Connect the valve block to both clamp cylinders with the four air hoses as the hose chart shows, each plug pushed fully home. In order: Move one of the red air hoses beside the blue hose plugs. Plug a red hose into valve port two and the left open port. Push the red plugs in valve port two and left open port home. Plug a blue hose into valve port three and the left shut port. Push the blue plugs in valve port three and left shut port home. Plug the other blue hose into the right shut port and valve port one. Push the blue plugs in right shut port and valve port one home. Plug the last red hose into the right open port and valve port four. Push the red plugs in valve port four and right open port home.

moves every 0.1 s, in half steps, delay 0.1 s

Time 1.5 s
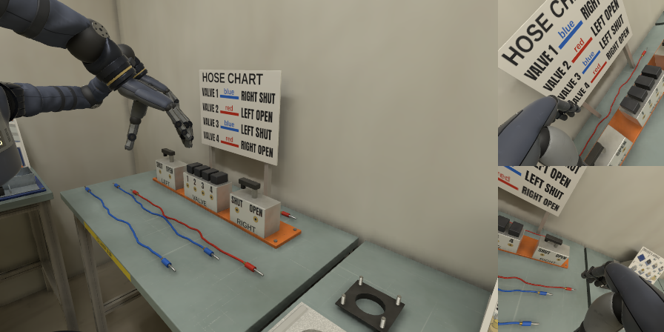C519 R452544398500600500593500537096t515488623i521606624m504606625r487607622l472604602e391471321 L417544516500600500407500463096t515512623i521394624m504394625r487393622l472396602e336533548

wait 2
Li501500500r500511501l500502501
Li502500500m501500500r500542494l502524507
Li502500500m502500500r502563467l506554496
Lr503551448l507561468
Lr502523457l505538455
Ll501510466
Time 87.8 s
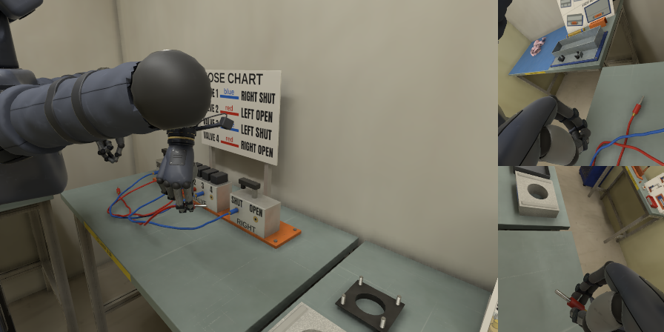C519 R466580400498596527501527404008t515534624i523557625m507557625r490543556l478542551e477513338 L387579480505600499600495499000t516455621i523448623m506449622r490457556l478458551e361516537

R512490501506480501500 L536494477500520498500t499505503i501500502m500499503
R504498500502494500500 Lt500502502i500502501m500501502
L498500502t501500500i500501500m501500500l500500502
Lt501491497i499505498m500504498r500500499l500500499
Lt502483494i498508497m499508496r500500497l500500497
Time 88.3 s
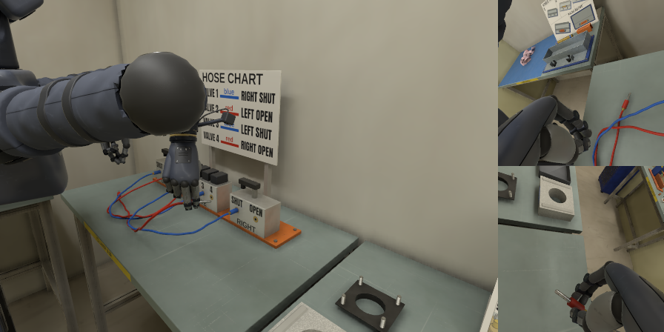C519 R467578400495595530513531406008t515534624i523557625m507557625r490543556l478542551e475514334 L393578476506600499599494487000t515459624i524448625m506448625r491460565l479461560e372515532

Lt502481492i498509496m499509495l501500497
Lt501491497i499504498m500504498r500500497l501499497
Lt500501500i499501499m501500500r500500497l501499498
Li499500500l500500498
Lr499499498l500500498
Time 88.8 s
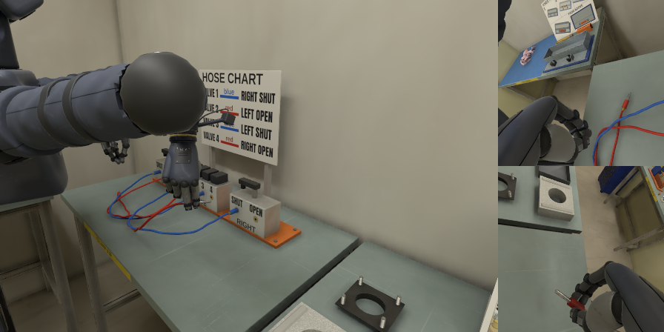C519 R467579400495595530513530406008t515534624i523557625m507557625r490543556l478542551e475514334 L393578476506600499599494487000t515457623i524448625m506449624r491460561l479460555e372515532

Li500501500m499500500
hold
Lt500498500m500501500r500499501l500500501
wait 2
L491508511500492500500t500499500m500500499
L482518525500482502500t500505500i500496500m500495500r500500502l500500502
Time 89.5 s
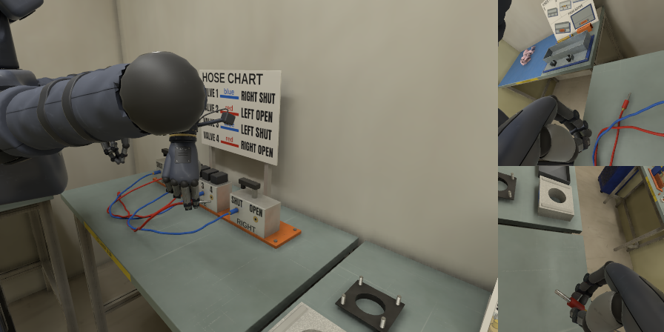C519 R467578400495595530513530406008t515534624i523557625m507557625r490543556l478542551e475514334 L393578476506600499599494487000t515457624i524448625m506449625r490459560l478460555e372515532

L473528538500474504500t500512500i501489500m500489500r500502503l501502503
L466534545502470504500t500514501i502487501m500487501r500502504
L462538549502466502500i500491500r500501503l500501503
L461542551500464502500
L462548549500466504500t500502500r500499501
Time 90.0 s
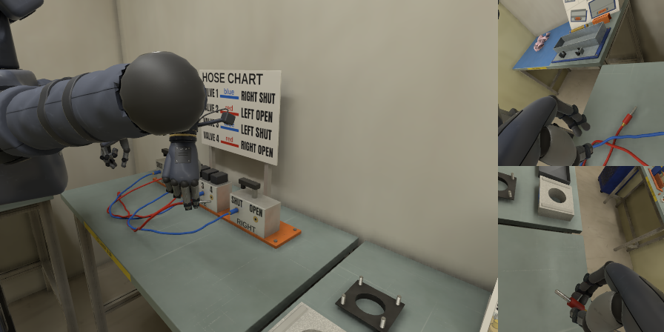C519 R467578400495595530513530406008t515534624i523557625m507557625r490543556l478542551e475514334 L386586486503600500599497512019t515470625i525435626m506436625r490461564l479462558e356521539

Rt501520493i499490496 L466556545500468504500
L473564536500474502500r500500501
L479566528500480502500e464526503
Ri498492497m498490495 L486560517500488502500e488518501
L493546509500492500500
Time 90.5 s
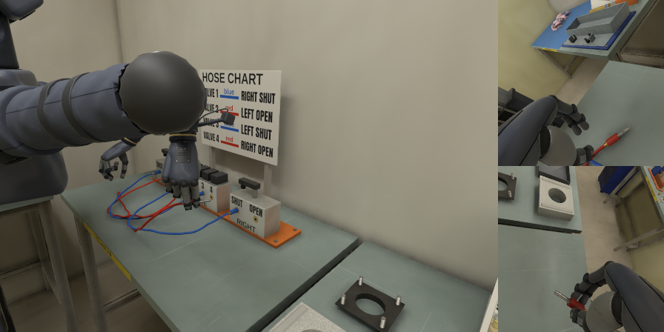C519 R467578400495595530513530406008t515534624i525557625m507557625r490543556l478542551e475514334 L377602498500600500592500538022t515472625i524435625m506434626r490460566l478461560e339529542

L498526504
hold
hold
hold
hold
hold
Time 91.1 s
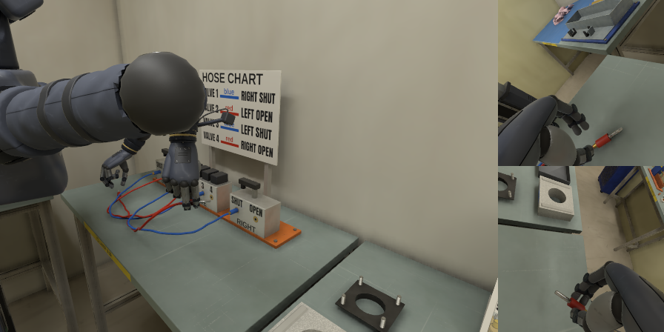C519 R467579400495595530513530406008t514534624i524557625m506557625r490543556l478542551e475514334 L376608499500600500591500542022t515472625i524435625m506434626r490460566l478461560e338531542

hold
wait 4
Rt503521493i498491497m500490496
hold
L500502500
L495518508
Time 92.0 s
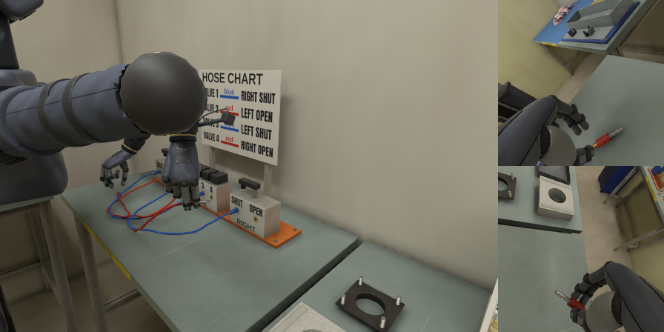C519 R467578400495595530513530406008t515534624i524557625m507558626r490543556l478542551e475514334 L376608499500600500591500542022t515472625i524435625m506434626r490460566l478461560e338531542

L493536515502502502500
Rt503520492i498490496m498489494 L493540513
L497538510500500500500
L498532504
L498524502
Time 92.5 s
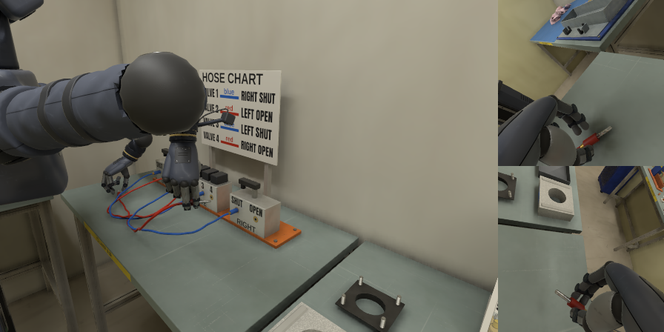C519 R467578400495595530513530406008t515534624i524557625m505557625r490543556l478542551e475514334 L375617502499600500591501541022t515472625i524435625m506434626r490460566l478461560e339535542

L498514500
hold
Lt500495500i500505500m500505500
hold
Li500505500m500505500
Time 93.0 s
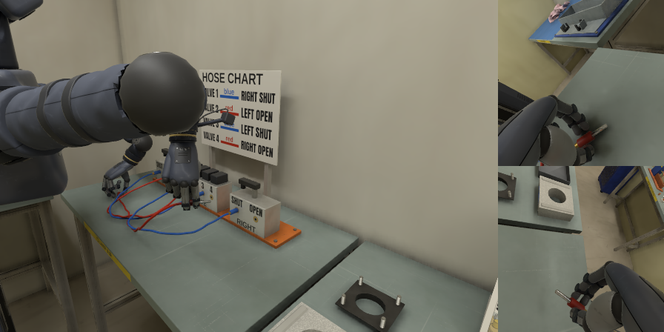C519 R467579400495595530513530406008t515534624i524557625m505557625r490543556l478542551e475514334 L375619502500600501591500541021t516471625i524436625m506435625r490460566l478461560e339536541

Rm501490495 Lt499494500i500505500m500506500
Lt499493500i500505500m500506500
Lt499493499i500505500m500506500
Lt499495499i500502500m500502500
Lt500487496i499504498m500504497r500500499l501499499
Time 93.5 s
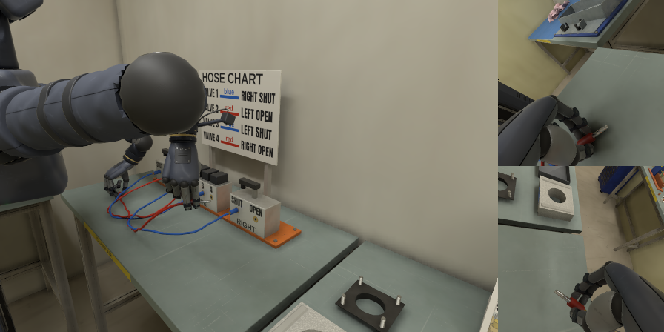C519 R467579400495595530513530406008t515534624i524557625m507557625r490543556l478542551e475514334 L375619502500600501591499541011t516469626i524443626m506443626r490460566l478461560e339536541

Lt501479493i498507497m499507496r500500497l501500497
Lt502473490i497510496m499510494l501500497
Lr500500497l501500497
Lm499511495r500500497l501500497
Lr500500497
